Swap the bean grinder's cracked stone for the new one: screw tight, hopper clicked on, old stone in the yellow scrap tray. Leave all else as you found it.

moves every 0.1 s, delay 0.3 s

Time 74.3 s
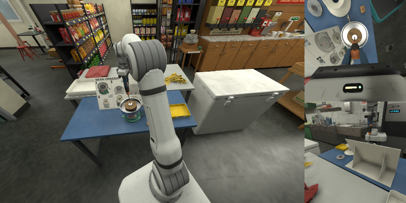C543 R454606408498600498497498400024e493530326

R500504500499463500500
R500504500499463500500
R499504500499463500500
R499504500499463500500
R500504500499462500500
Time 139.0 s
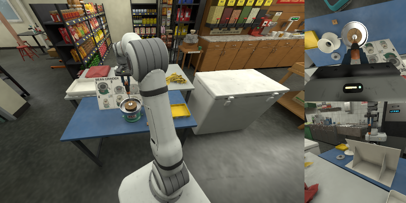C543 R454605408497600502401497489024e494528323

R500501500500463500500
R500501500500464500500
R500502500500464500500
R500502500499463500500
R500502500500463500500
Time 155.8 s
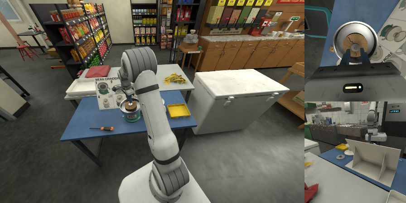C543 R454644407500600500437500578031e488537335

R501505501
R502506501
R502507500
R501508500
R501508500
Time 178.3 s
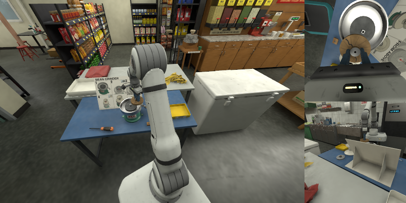C543 R470641409500600500437500578031e495534334

R515499501
R525500502
R533500504
R542500505
R548499506
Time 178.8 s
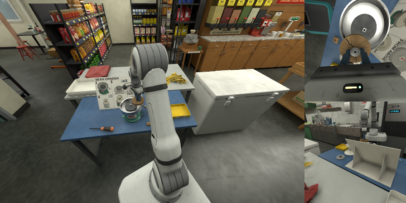C543 R473641409500600500437500578031e497533333

R552499505
R553500505
R553502505
R553503505
R553502506
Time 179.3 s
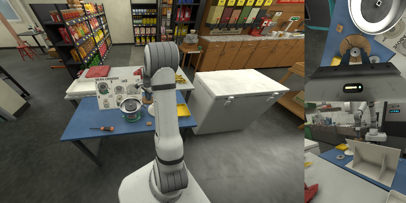C543 R494642412499600500437500578031e506532334

R553501506
R554501506
R554501506
R554502506
R554506504
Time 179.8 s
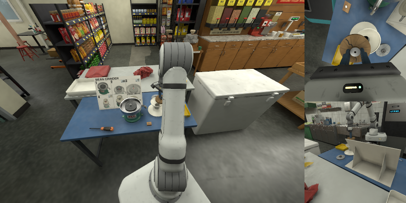C543 R521643414499600500437500578031e517533336

R551515504
R545525505
R534537505
R524544505
R513549502
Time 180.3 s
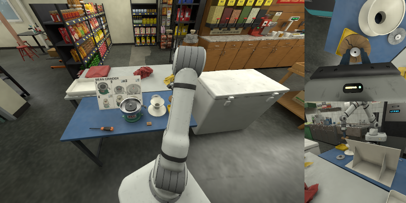C543 R549647417499600500437500578031e529538340

R505550500
R500545499
R499537499
R499527499
R499520499
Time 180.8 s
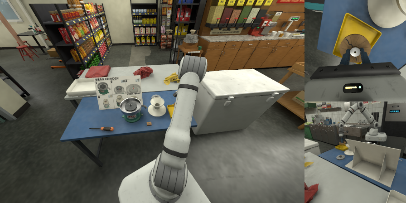C543 R560669418500600500437500578031e538550351

R499510500
hold
hold
hold
R500500499
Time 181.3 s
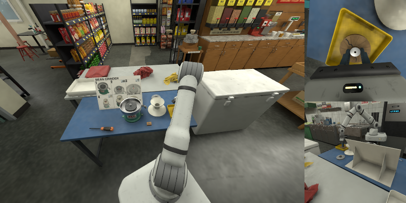C543 R560683418500600500437500578031e539557357

R500502500
R500503500
R500503500
R500502499
R500501499
R500500500
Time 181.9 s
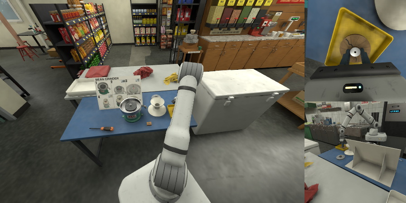C543 R560684418500600500437500578031e540557357

hold
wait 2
R501500500
R501501500
hold
hold
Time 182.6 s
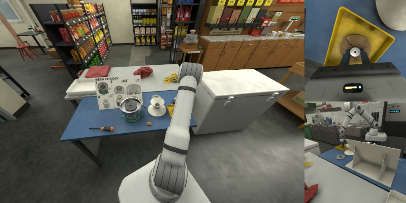C543 R560685418500600500437500578031e540558358

R500502500500500500522
hold
hold
hold
hold
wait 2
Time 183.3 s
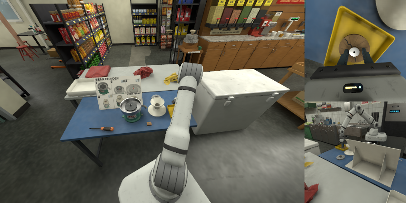C543 R560685418500600500437500578046e540558358

hold
R500494499
R500486500
R499475500
R498468501
R494462507
R490459515
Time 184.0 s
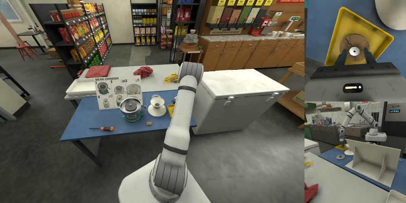C543 R560683418500600500437500578053e540557356

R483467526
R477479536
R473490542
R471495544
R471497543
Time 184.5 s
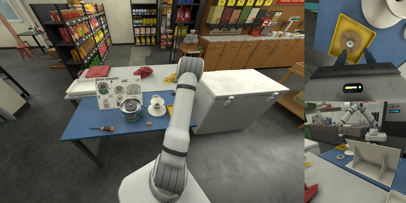C543 R556665424500600501437500578053e535550352

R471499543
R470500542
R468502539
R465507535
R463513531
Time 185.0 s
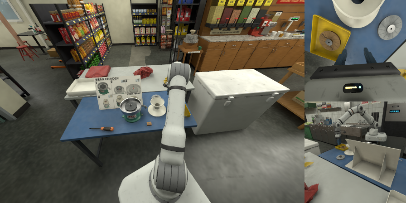C543 R542662446500600500437500578053e528562363

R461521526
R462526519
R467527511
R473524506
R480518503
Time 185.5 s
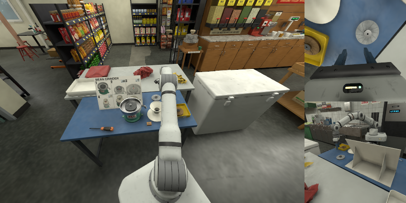C543 R524667463500600500437500578053e519582374

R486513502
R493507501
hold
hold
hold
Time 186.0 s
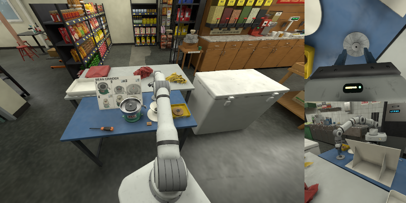C543 R511678467500600500437500578053e512593378

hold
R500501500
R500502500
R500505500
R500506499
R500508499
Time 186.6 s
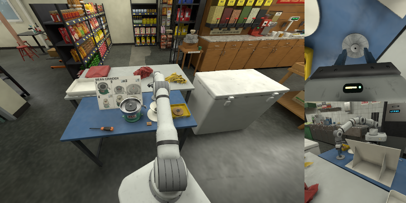C543 R511679467500600500437500578053e512593378

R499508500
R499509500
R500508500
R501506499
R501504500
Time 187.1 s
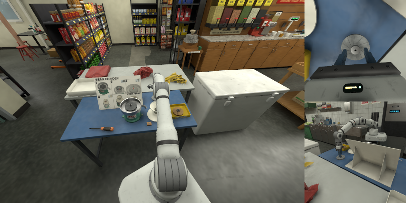C543 R510683467500600500437500578053e512595378

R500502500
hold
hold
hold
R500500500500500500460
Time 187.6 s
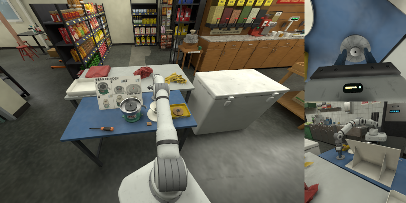C543 R510685467500600500437500578053e512597379

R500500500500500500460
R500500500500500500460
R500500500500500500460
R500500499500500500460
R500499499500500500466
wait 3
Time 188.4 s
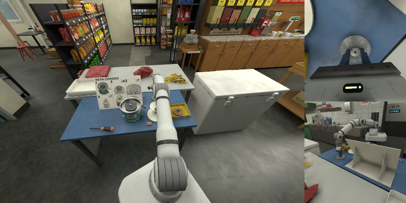C543 R510685467500600500437500578031e512597379

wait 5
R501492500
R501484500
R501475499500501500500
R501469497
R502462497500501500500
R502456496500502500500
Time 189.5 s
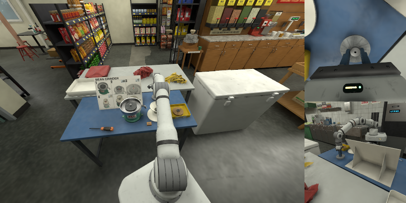C543 R511682467500600500437500578031e512595378

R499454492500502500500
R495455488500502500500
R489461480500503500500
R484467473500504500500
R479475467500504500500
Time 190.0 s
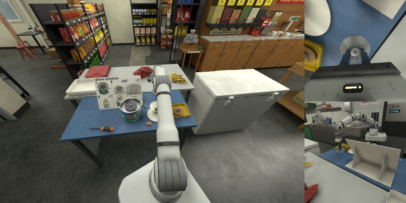C543 R511662464500600500440500580031e512582374

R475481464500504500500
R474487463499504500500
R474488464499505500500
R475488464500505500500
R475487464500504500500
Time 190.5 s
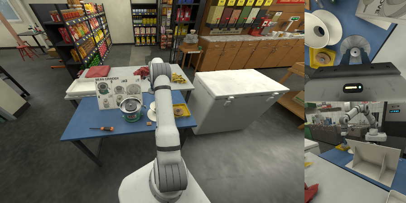C543 R499648448500600500446500584031e507556360

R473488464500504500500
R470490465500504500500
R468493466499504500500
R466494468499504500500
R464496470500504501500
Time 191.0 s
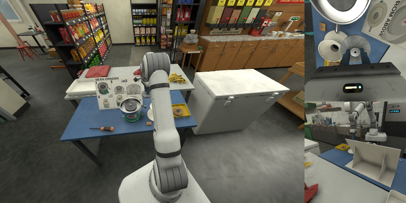C543 R487643431500600501452499588031e502545349

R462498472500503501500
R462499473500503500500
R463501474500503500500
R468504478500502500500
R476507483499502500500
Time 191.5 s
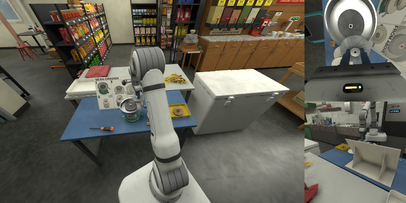C543 R468641416500600500458500591031e495538339

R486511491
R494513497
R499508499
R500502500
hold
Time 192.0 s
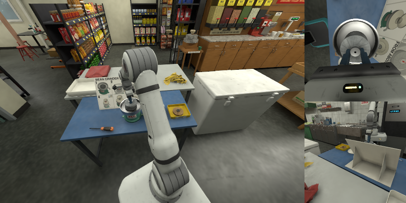C543 R456646407500600500462500592031e489537335

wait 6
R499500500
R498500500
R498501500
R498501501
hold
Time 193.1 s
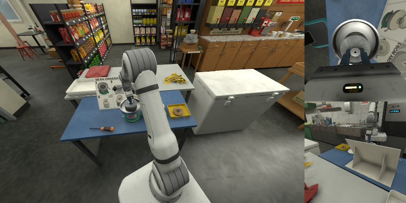C543 R455647407500600500462500592031e488538337

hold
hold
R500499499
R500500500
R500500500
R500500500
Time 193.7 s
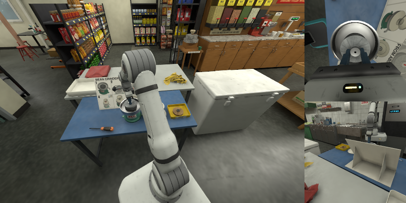C543 R454648408500600500462500592031e487539337

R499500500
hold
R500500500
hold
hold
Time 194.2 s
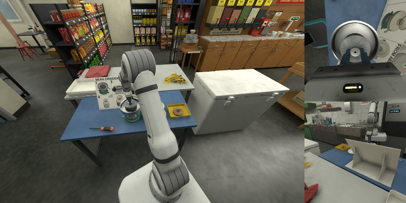C543 R454649408500600500462500592031e487539337

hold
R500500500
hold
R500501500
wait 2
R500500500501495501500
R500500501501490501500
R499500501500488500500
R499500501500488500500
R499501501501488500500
